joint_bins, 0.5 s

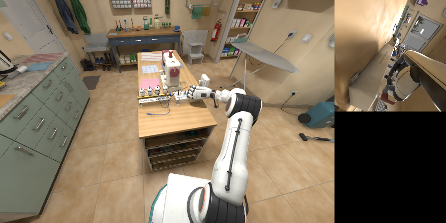R joints 13 55 72 -66 -91 2, 853 86 83, 84 48 -25, -49 87 3, 0, tips 24 51 154, 26 78 157, 9 62 96, -14 59 85, -31 57 77. Torso joints 480. Camera 21 168 686, 67 11 -74, 16 -99 0

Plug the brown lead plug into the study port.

129 129 128 128 128 127 0 129 133 126 129 123 125 128 129 123 127 130 124 127 129 125 128
